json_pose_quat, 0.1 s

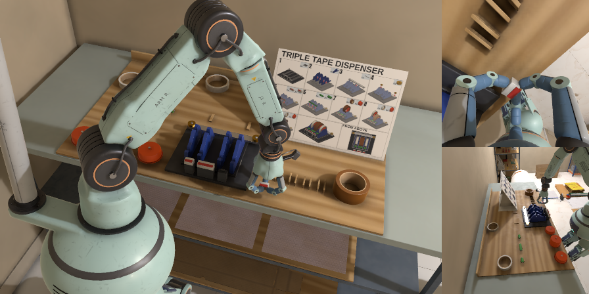R 259 -331 36, 0 -1 -100, -98 -21 0, 16, tips 0 -20 132, 12 8 132, -11 8 132. Base. Camera -612 -445 1035, 69 21 -69, 32 -95 3
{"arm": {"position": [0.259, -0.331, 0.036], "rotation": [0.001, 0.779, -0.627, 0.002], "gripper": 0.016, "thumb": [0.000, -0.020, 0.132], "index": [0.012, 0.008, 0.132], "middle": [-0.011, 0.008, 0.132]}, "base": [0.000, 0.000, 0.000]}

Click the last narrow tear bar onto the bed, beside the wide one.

{"arm": {"position": [0.259, -0.322, 0.056], "rotation": [0.001, 0.778, -0.629, 0.002], "gripper": 0.001, "thumb": [0.000, -0.016, 0.130], "index": [0.008, 0.004, 0.129], "middle": [-0.009, 0.004, 0.130]}}
